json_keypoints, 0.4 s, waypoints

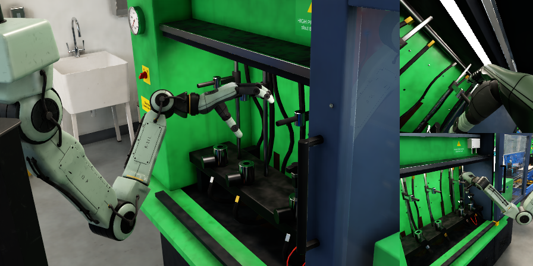R 624 -346 1325, 21 -73 -65, 26 -60 75, 115, tips 19 -13 148, 27 125 149, 5 126 150, -16 126 145. Camera -681 -597 1826, 88 28 -38, 28 -96 -6
{"arm": {"points": [599.2, -259.1, 1403.4, 606.2, -305.6, 1274.0, 641.8, -387.1, 1375.8], "thumb": [19.4, -12.8, 147.6], "index": [27.3, 125.2, 149.1], "middle": [5.2, 125.7, 149.9], "ring": [-16.2, 126.2, 145.4]}}

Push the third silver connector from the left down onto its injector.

{"arm": {"points": [606.0, -298.4, 1377.1, 617.0, -356.4, 1252.7, 631.1, -433.1, 1363.1], "thumb": [19.3, -12.7, 147.6], "index": [27.3, 125.1, 149.1], "middle": [5.1, 125.7, 149.9], "ring": [-16.3, 126.1, 145.5]}}
